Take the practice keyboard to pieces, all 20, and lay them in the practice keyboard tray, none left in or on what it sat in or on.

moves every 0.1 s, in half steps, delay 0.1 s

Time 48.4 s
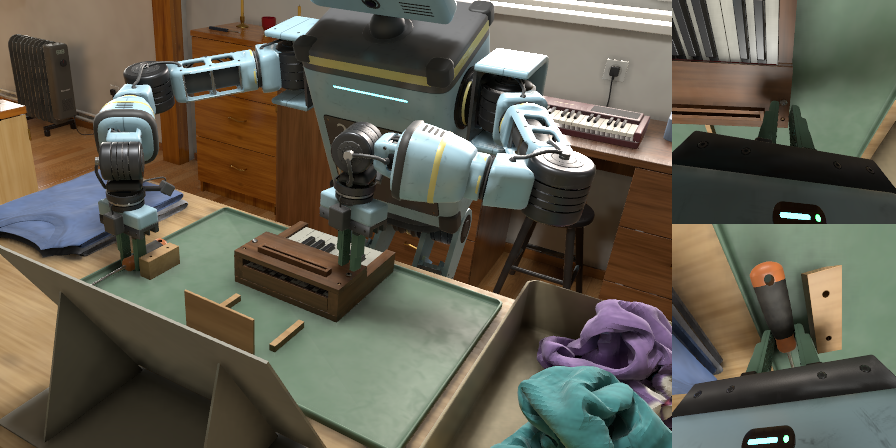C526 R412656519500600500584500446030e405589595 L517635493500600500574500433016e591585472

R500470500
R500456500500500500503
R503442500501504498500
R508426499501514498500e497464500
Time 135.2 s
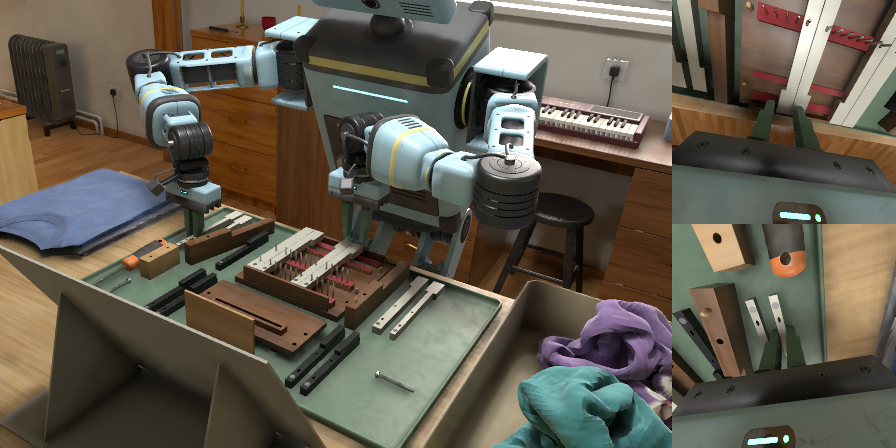C526 R436656548499600500414499552008e401586615 L521641532500600500415500553027e573588475

R500500500
L500500500
R500500500500500500510 L500504500
R500500500500500500507 L500520500
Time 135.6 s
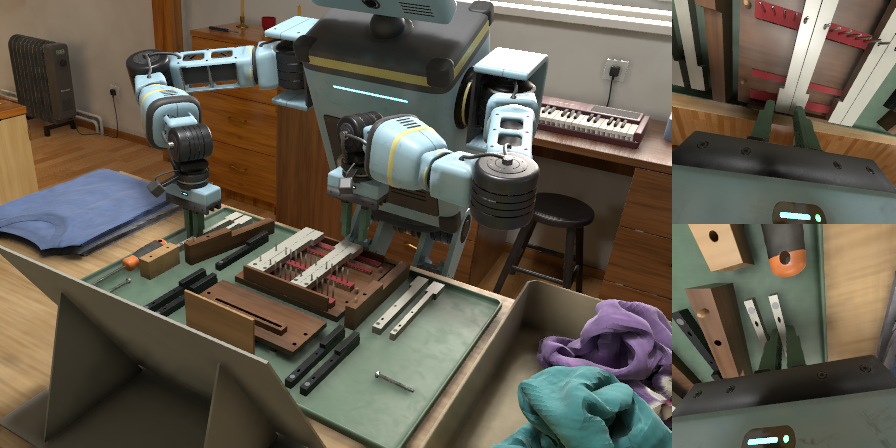C526 R436656548499600500415499552009e401587615 L521641532500600501415500553027e572589475

L500536500499500502500
L500534500
L500524500
L502516501
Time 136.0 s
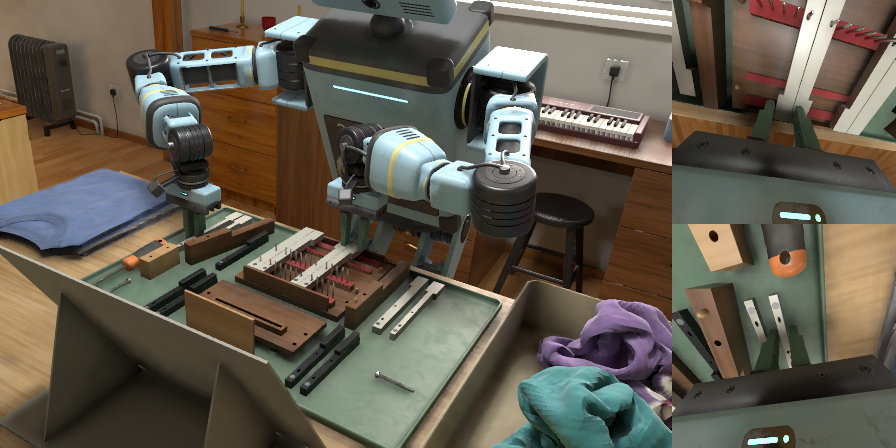C526 R436656548499600500415499552015e401587615 L520647532499600500415499553027e573592476

L502510501
L500504500
hold
L500502500500500500473
hold
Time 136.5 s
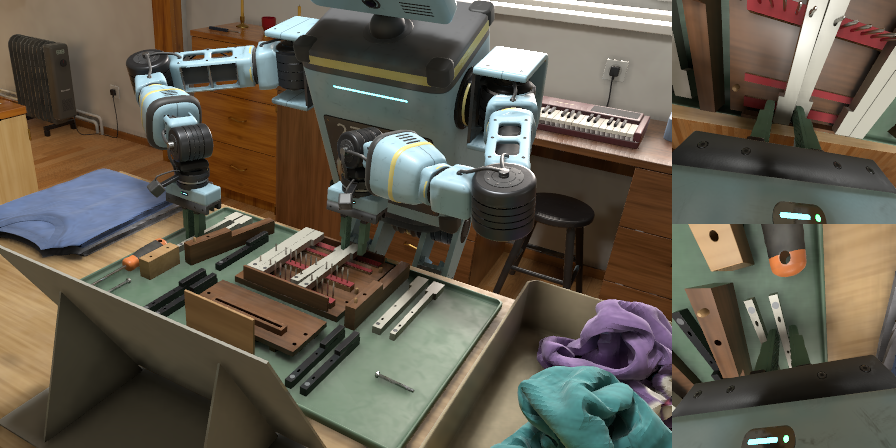C526 R436656548499600500415499552015e401587615 L521649532499600500415499553027e573594476

hold
hold
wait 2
R500482500 L500490500
R501464498 L500474500
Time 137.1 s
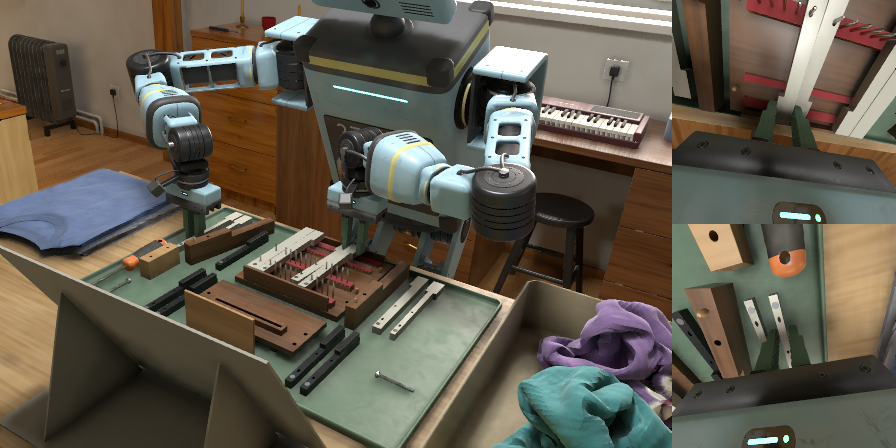C526 R436656548499600500415499552015e401587615 L520649532499600500415499553021e573594476

R507448498 L500458500
R517442498500500500503 L499450494
R539450496 L504458464
R565466494e503486458 L510474428e562470484
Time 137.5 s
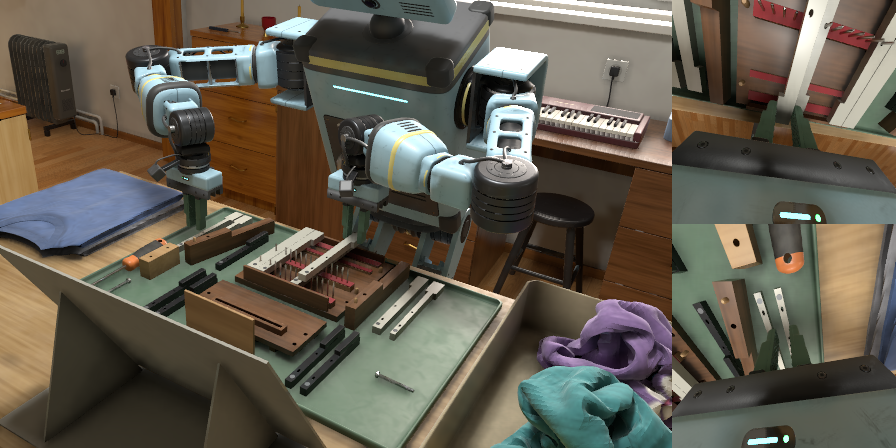C526 R439645548499600499415500552018e401583613 L520640531499600500415499553021e575588474

R579482492e506494445 L514488398
R582492492501500498503e511500436 L516498386
R584498492e515506432 L516502383
R584500492e520506426 L514502382
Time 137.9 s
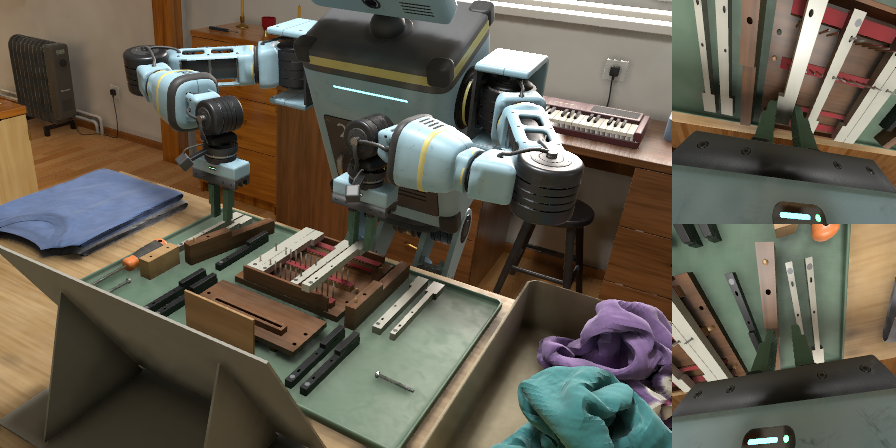C526 R454641547499600500414500552021e402582604 L523638513499600501415499553021e589585472

R583498493e524506427 L514500382
R583500493500500500503e531508422 L517504382
R584498492e535506420 L517504382
R583498493e538504422 L515512388499500502500
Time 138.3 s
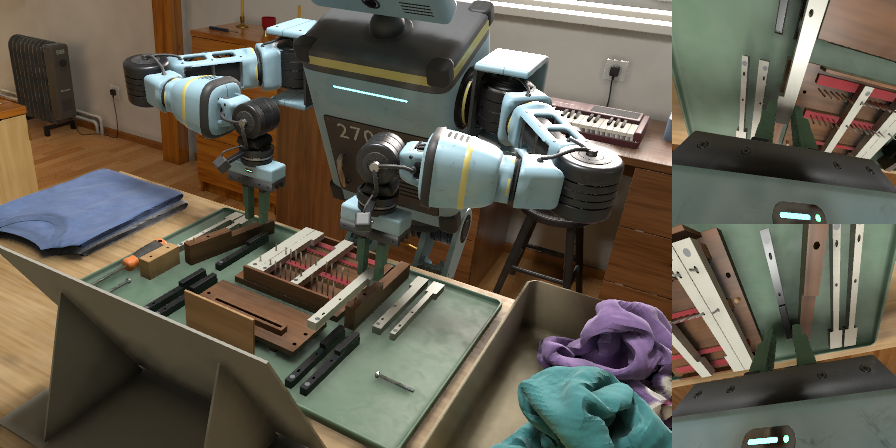C526 R472641545499600500415500552024e407583588 L527638487499600501415499553021e603583473

R583496493 L512536404
R580498494500500500503 L509564427
R572500494 L506572458
R559498494 L500562487
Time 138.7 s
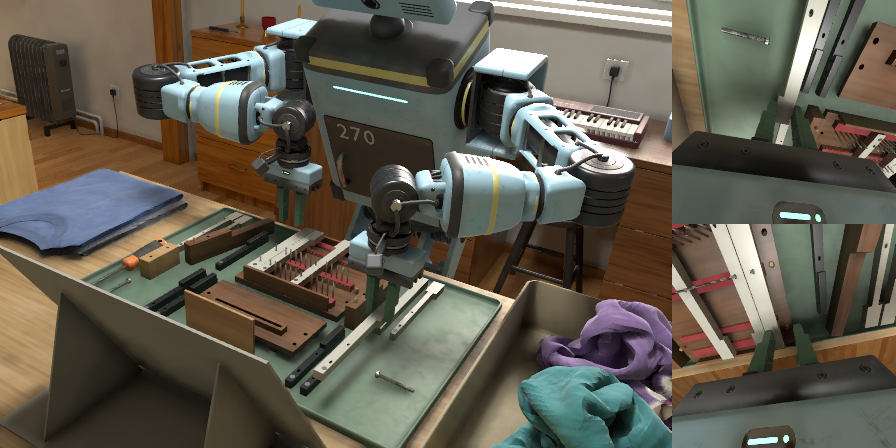C526 R492641544499600500414499552027e420585567 L530648465499600501415499553021e607588474

R542498496500500497500 L499544502
R527500499 L499526504
R513500500 L499512502
hold
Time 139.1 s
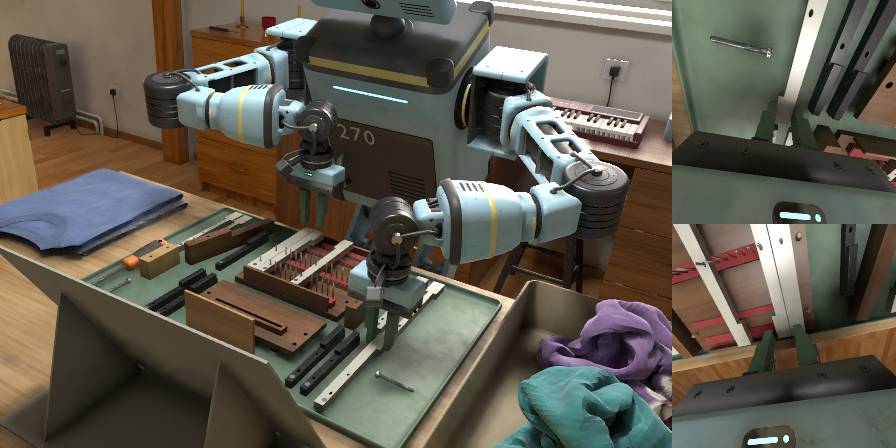C526 R499641544500600500415500552027e425586563 L530656465499600500415499553021e606590475

hold
hold
R500520500 L500502500500500500510
R501536498 L500502500500500500507
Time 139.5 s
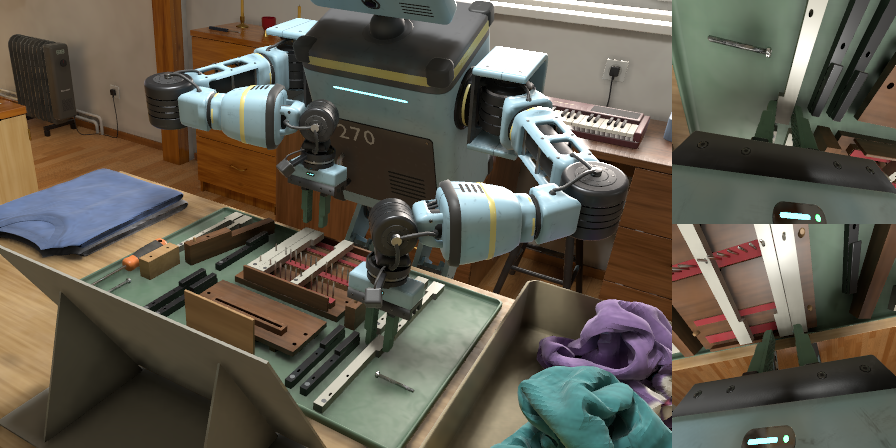C526 R500641544500600500415500552027e425586562 L530656465499600500415499553021e606591475

R501534498
R500524500
R500516500
R500510500
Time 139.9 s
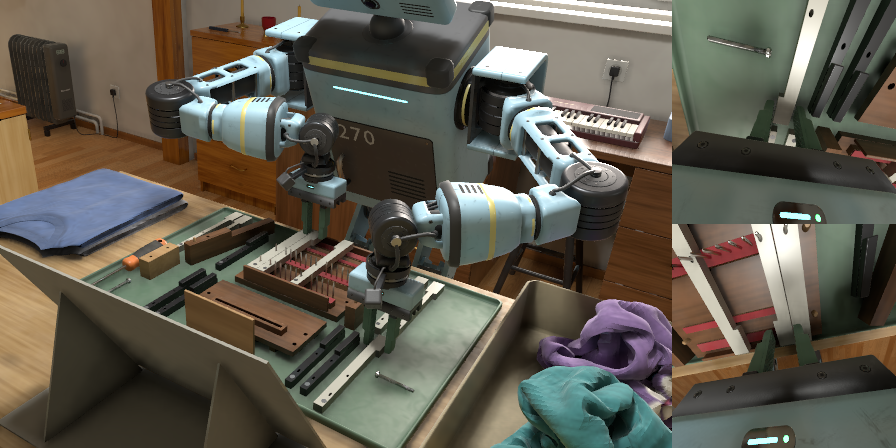C526 R500648543500600500415500552027e425590563 L530656465499600500415499553028e606591475

hold
hold
R500500500500500500473
hold
hold
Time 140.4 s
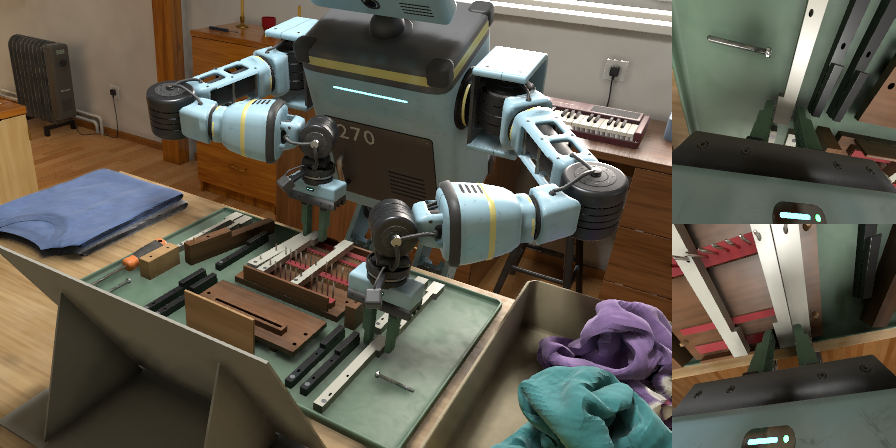C526 R500648543500600500415500552022e425591563 L530656465499600500415499553028e606591475

hold
hold
hold
R500488500 L500484500
R500474500e501476496 L500468500
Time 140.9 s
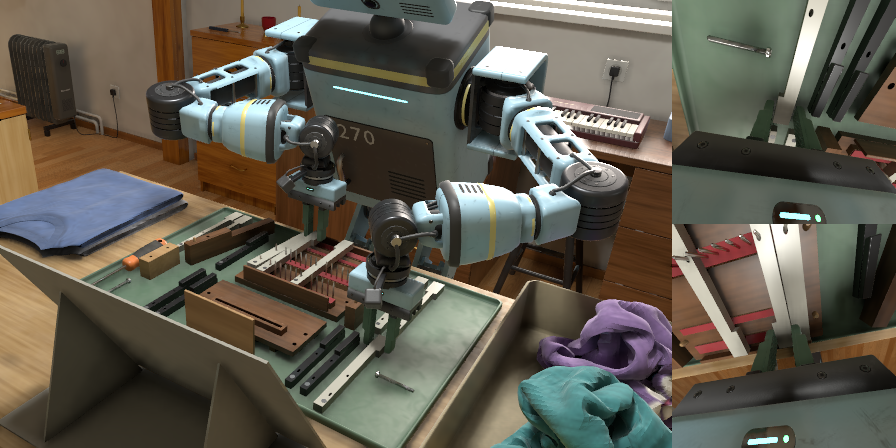C526 R500648543500600500415500552021e425591563 L530656465499600500415499553028e606591475

R500458500 L499456502
R500444500 L495454506
R498424499 L486454520e488476495
R488414495 L476458532500500500497e477476494
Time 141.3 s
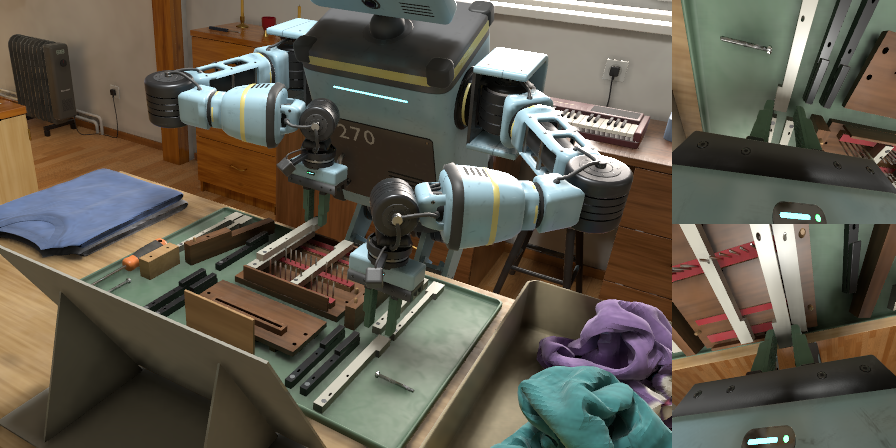C526 R500635543500600500415500552021e425582562 L529645467499600500415499553028e606586474

R451442481 L469470544
R413482464 L465488552
R393504456 L461496554
R389510455 L461498554
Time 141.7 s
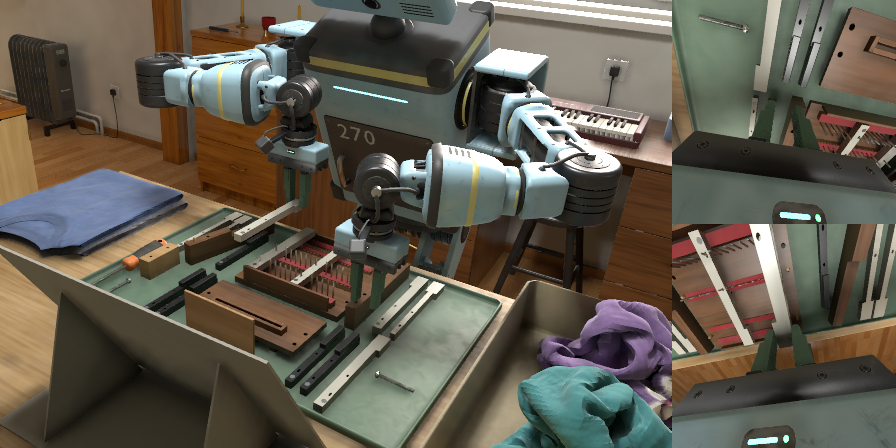C526 R485628537501600501414501552021e416578572 L521641477499600500415499553025e599585473

R389512455 L463498555
R392512455 L463498555501500498497
R391512457e477500543 L463498555
R389514455e484498536 L461498554e449496502
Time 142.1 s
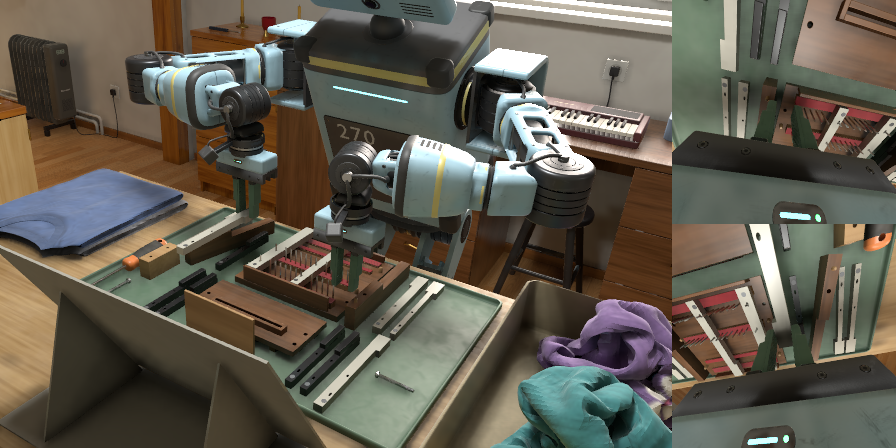C526 R461631527501600501414500552021e409580584 L513641489500600500415499553022e589586473

R392518455e488504527 L461498554
R404530460e493512518 L463498555
R439564476e498528509 L465500552
R476594491e503540500 L466500547498500499497
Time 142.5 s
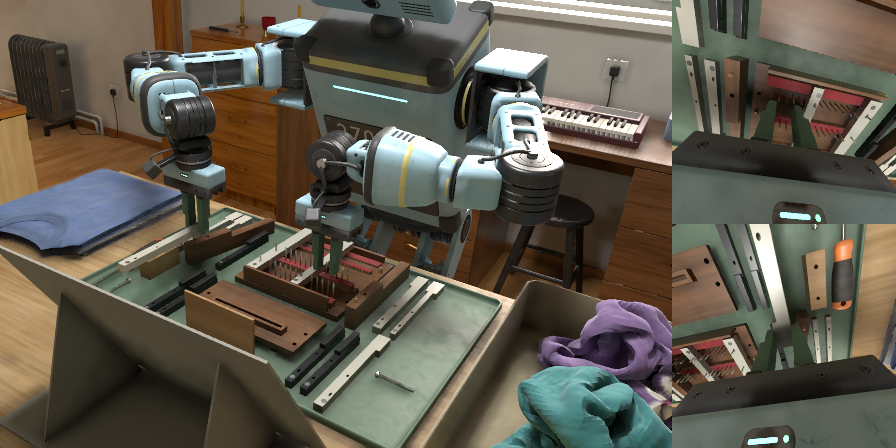C526 R442638519501600501415500552021e407583588 L505641500500600500415499553022e578585474

R498592499 L473500540498500499497
R503570500 L479498532
R503544500 L485496521
R503526500 L490500515
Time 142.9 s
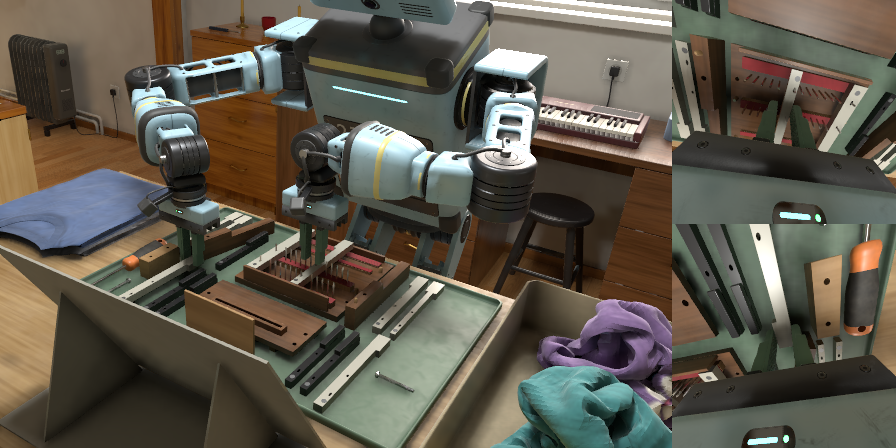C526 R441653519500600500415500552021e408589588 L500640507500600500415500553019e571586475

R500510500
L499500502
hold
hold
R500502500500500500510 L501524498
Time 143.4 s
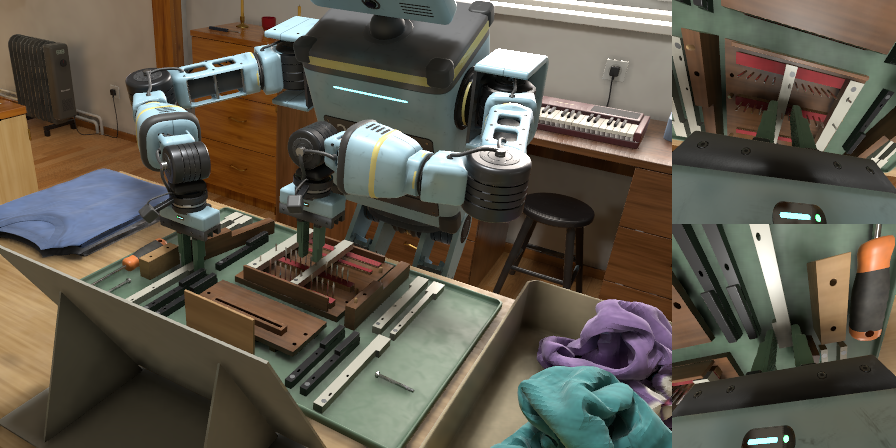C526 R442655518500600500415500552021e408590588 L499640508500600500415500553019e569586476

R500502500500500500507 L501544498
L503544500
L501530498
L500518500
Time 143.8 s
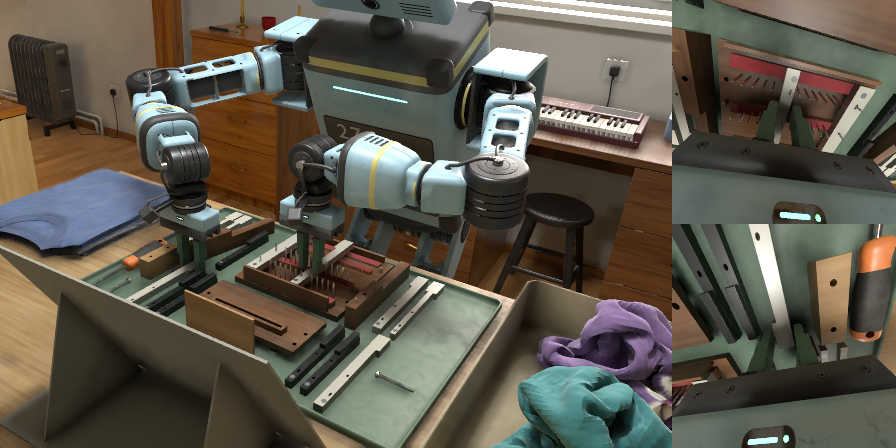C526 R441655518500600500415500552028e408591588 L500647508500600500415500553019e569590476

L500510500
hold
L500502500
L500500500502500501481
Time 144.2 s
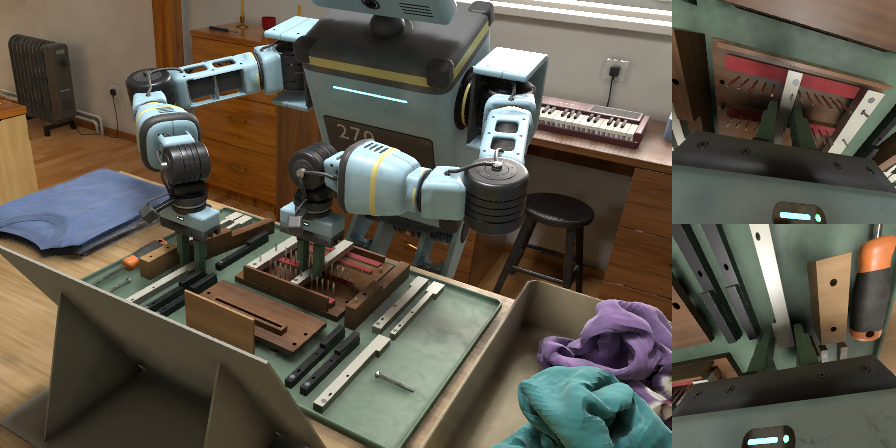C526 R442655518500600500415500552028e408591588 L500650508500600500415500553019e570591476

hold
hold
hold
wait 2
R500486500 L500488500
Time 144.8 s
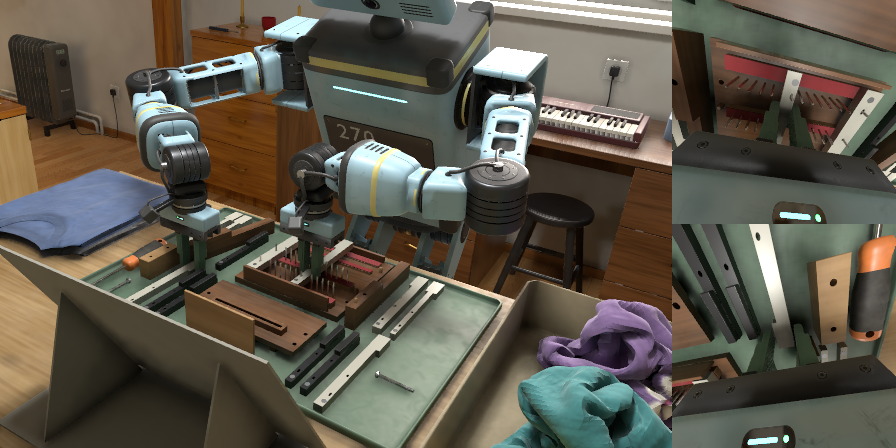C526 R442655518500600500415500552028e408591588 L500650508500600501415499553015e570592476

R500470500 L500474500
R500454500 L500458500
R500446500 L507452498e504468495
R503438500 L534460481
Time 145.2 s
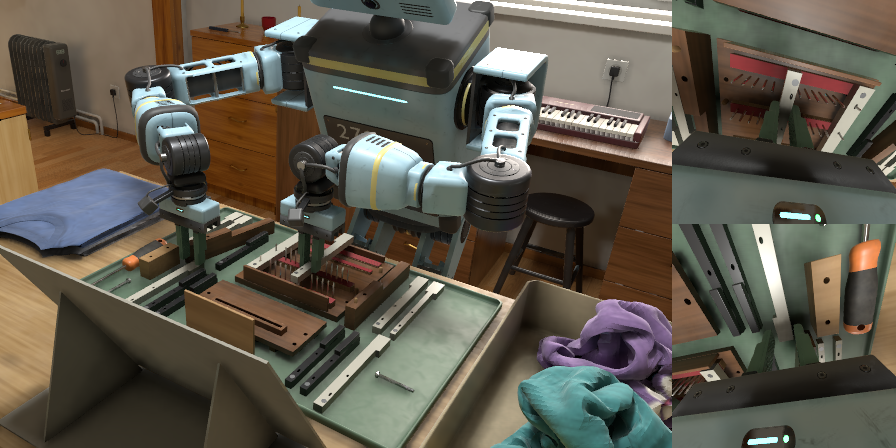C526 R442650519500600500415500552028e408588588 L500645508499600500415499553015e570589476

R508436499 L564474460
R534454500 L591490443
R557476500e510486475 L602498436
R570496500e514494467 L607502436
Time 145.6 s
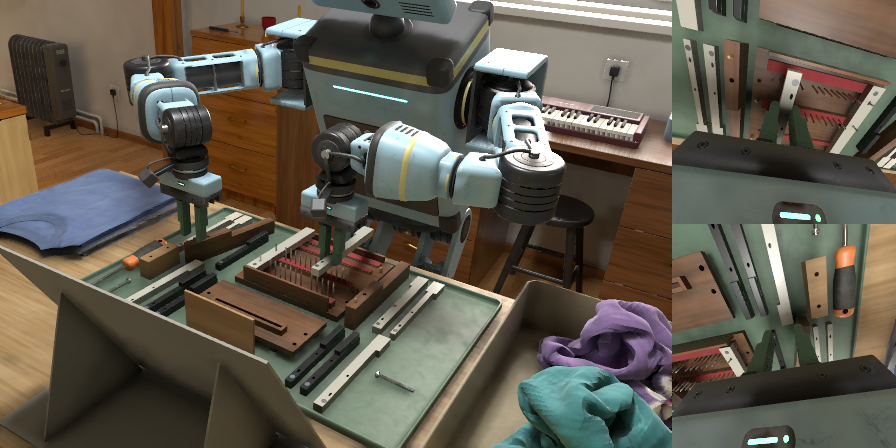C526 R444637519500600500415500552028e408583587 L512639500499600500415499553015e584585473

R570504500e516500464 L607502436e625490509
R571508502 L605504436e620486518
R572506500500500500497 L602508436
R571508502500500500497 L591536446
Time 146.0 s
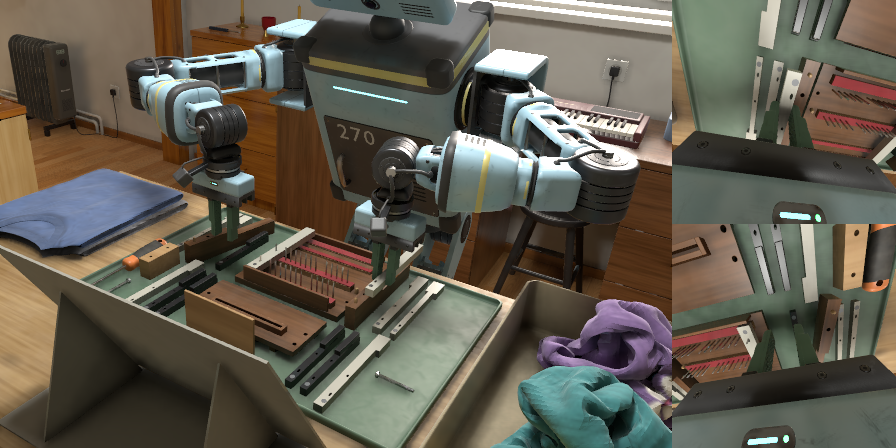C526 R459637519500600500415500552028e411583580 L535639487499600500415499553015e611583475

R567508501 L572562456
R555506499 L542572475
R544504500 L513564490
R531504500 L500546500
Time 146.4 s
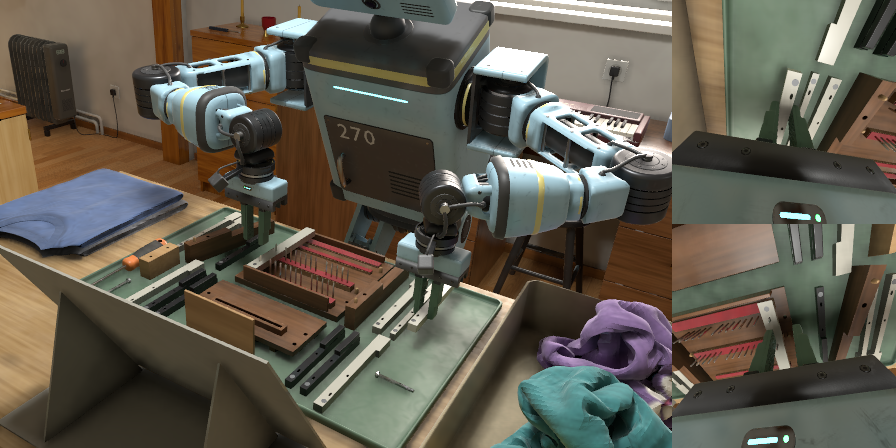C526 R474639519500600500415500552025e417584572 L550650478499600501415499553015e627586481

R520502501 L499526502
R510500500 L500510500
hold
hold
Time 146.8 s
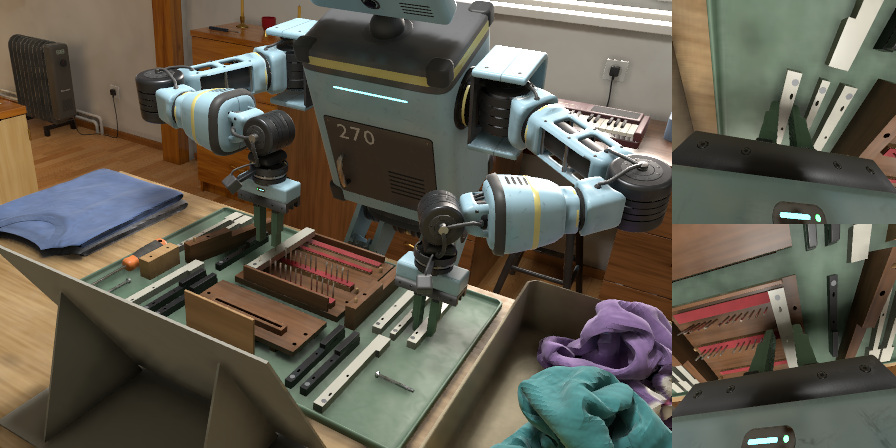C526 R479639519500600500415500552025e419585569 L550657478500600500415499553015e626589481

R500524500 L500500500500500500510
R502544501 L500500500500500500507
R502544501
R502530501
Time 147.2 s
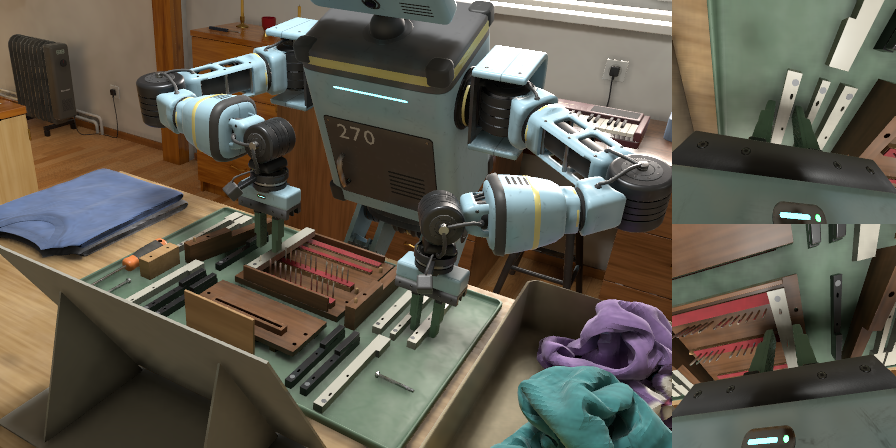C526 R479644520500600500415500552025e419588569 L550657478500600500415499553022e626589481

R501518498
R500510500
R500504500
R500502500
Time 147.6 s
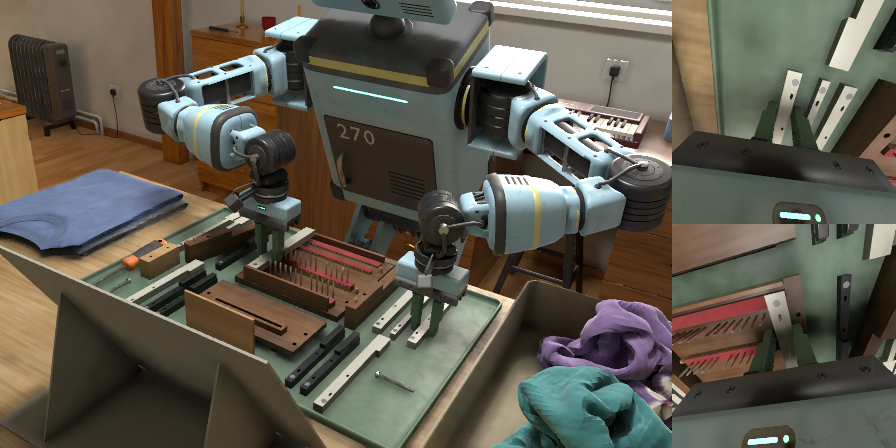C526 R479649519500600500415500552025e420590569 L550657478500600500415499553022e626589481

R500500500500502500475e498490499
Re498492499
hold
hold
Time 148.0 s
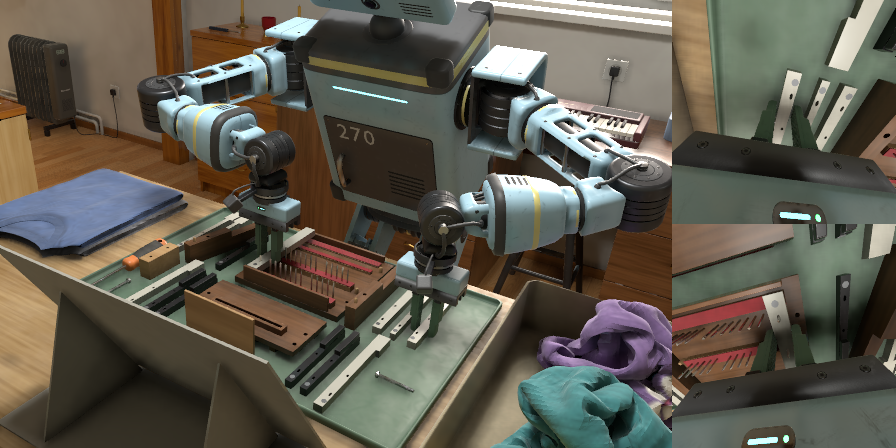C526 R479649520500600500415500553021e420589569 L550657478500600500415499553022e626589481

hold
hold
R501488498 L500484500
R501474498 L500464500
R501458498 L500438500e504470498
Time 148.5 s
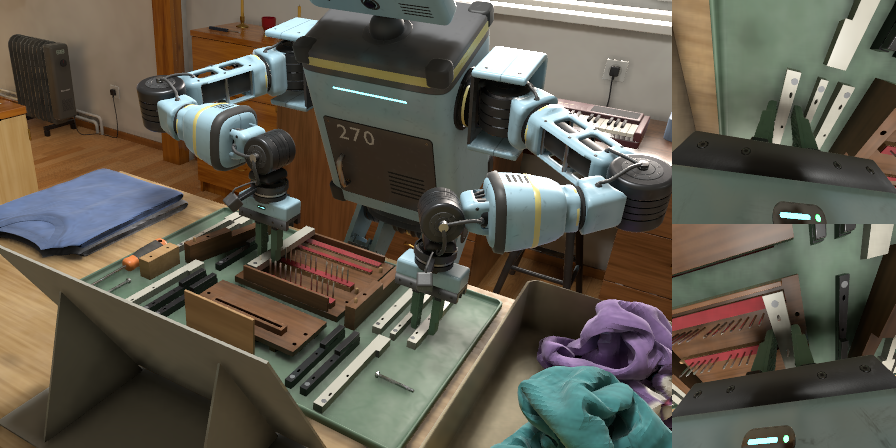C526 R479647520500600500415500553021e420589569 L550654478500600500415499553022e626589481

R497452503 L500422500
R476460519 L500410500
R451482537 L500404500
R444522542 L499398502
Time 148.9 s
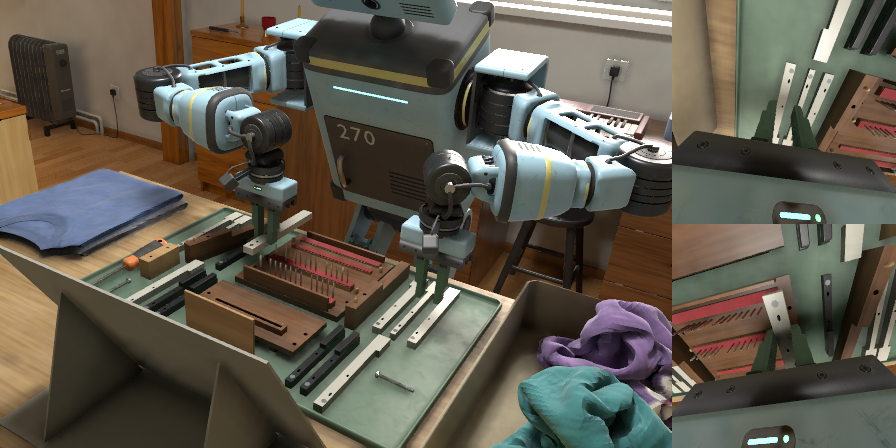C526 R475639522500600500415500553021e417585571 L550637478499600500415499553022e627583481

R454556537 L499400504500500500507e494460498
R474566522 L500404516e494458498
R494558508 L499412530501500498516
R500542500 L498438553
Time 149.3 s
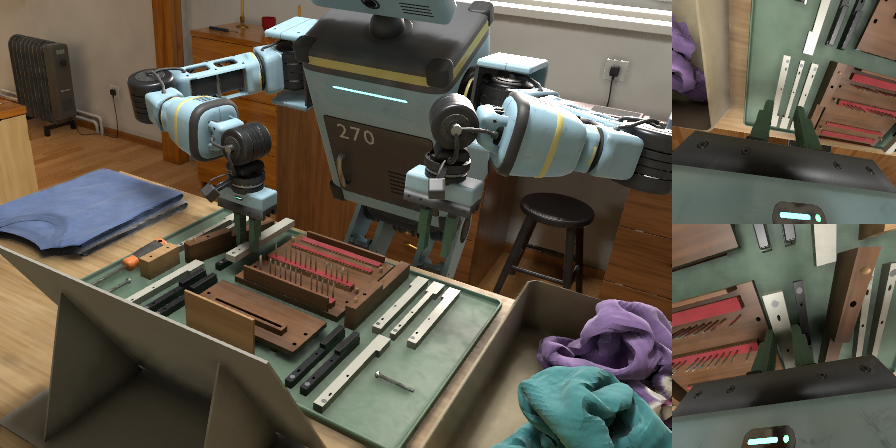C526 R467651528500600500415500553021e411591582 L550614481499600500415500553043e626573480

R500526500 L498466566500500500507
R500516500 L500486557500500500500
R502512501 L499494538
R500506500 L499498517
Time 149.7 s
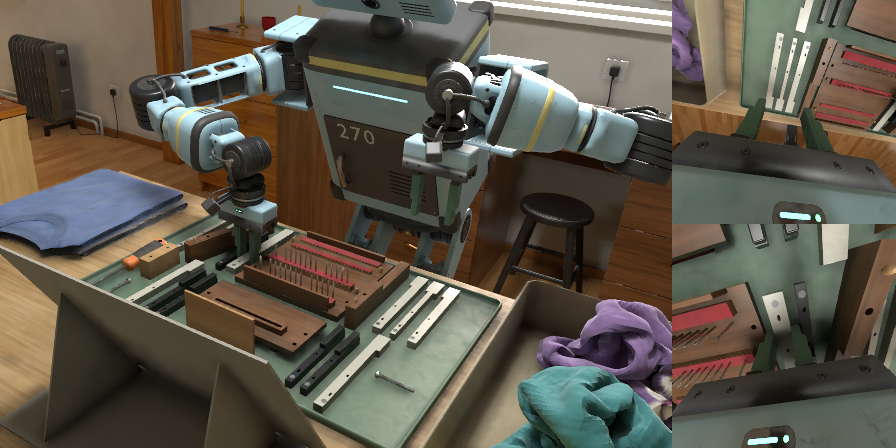C526 R467656529500600500415500553021e412593582 L550609493500600500415500553050e624570479

L501500506
hold
hold
R500500500500500500510
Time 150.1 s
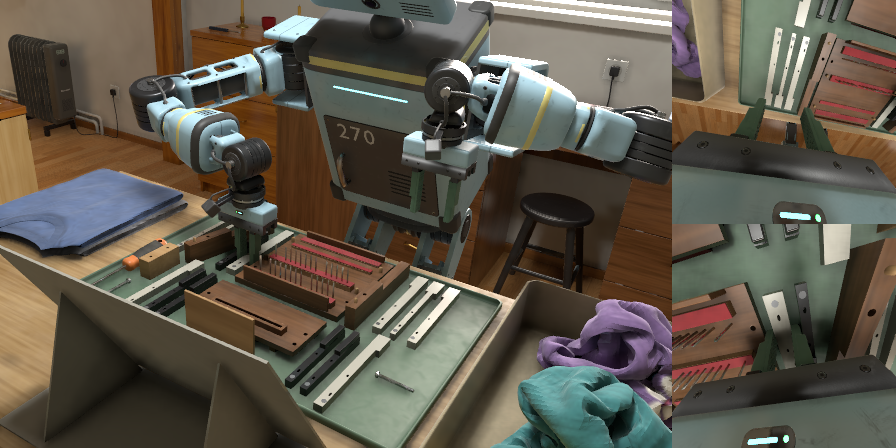C526 R467656528500600500415500553021e412593582 L550609493500600500415500553050e624570479

R500500500500500500504
hold
hold
R501498498
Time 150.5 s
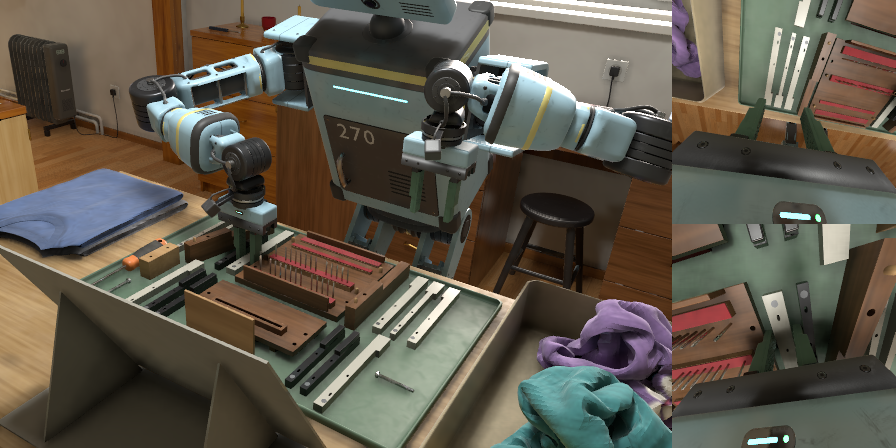C526 R467656528500600500415500553025e412593582 L550609493500600500415500553050e624570479

R500484500
R500462500e497474497
R498426499e495458496
R500396497e494444495
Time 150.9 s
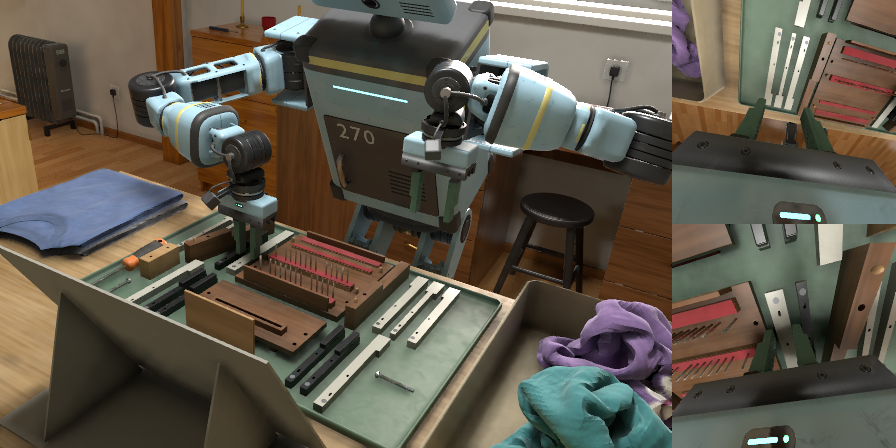C526 R467647528500600500415500553025e411588581 L550609493500600500415500553050e624570479

R500376500e497436495
R499370502502500501504e498432496
R494372513e496432507
R487382531500500500515
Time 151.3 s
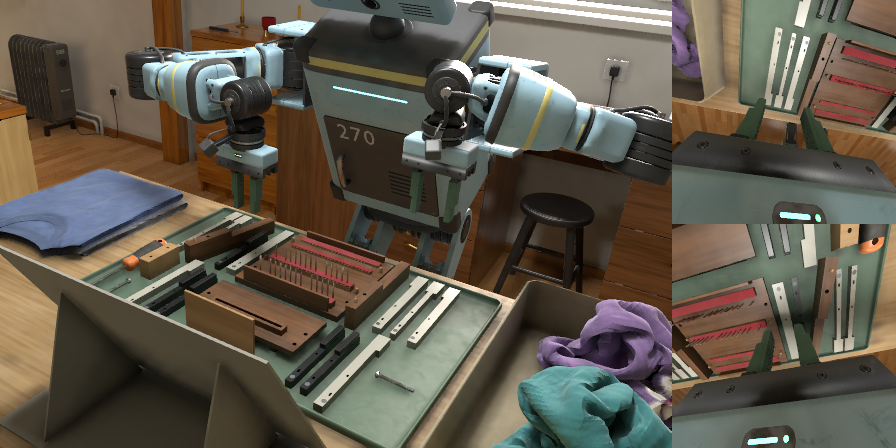C526 R467624529500600500415500553029e411578581 L550609493500600500415500553050e624570479

R472418565
R461458592501500498507 L499502502
R464484584
R476496558
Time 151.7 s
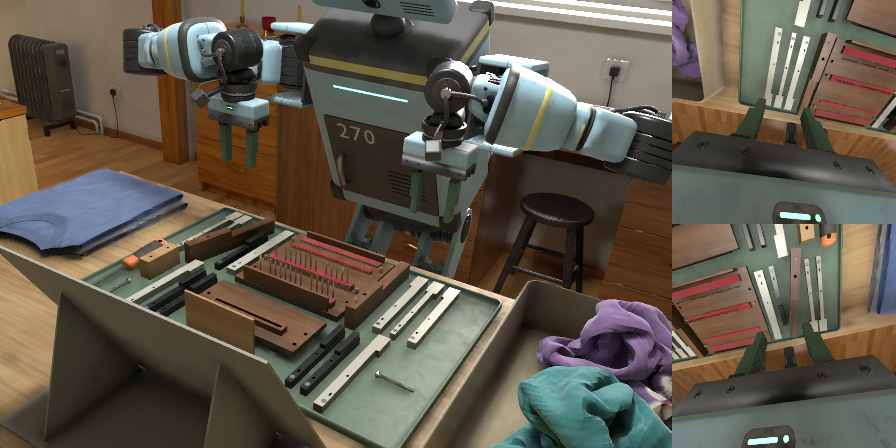C526 R461608544500600499415500553050e406569593 L550609493500600500415500553050e624570479

R487500528
hold
R500502500
hold
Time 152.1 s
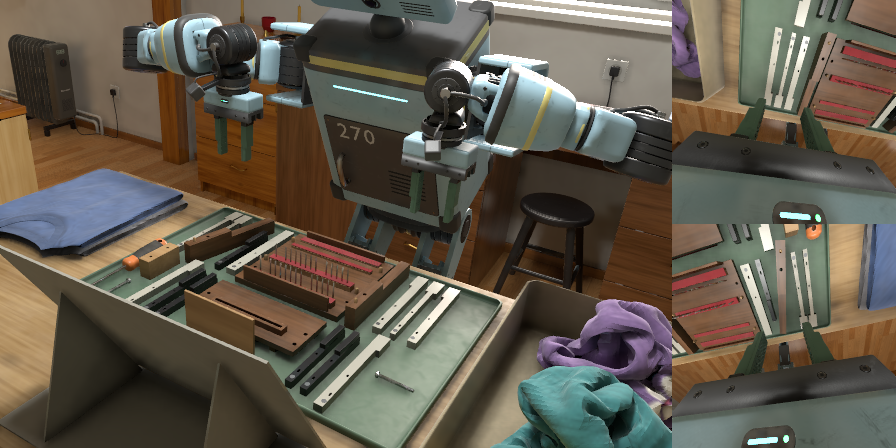C526 R458608549500600500415500552050e403569601 L550609493500600500415500553050e624570479

hold
hold
hold
hold
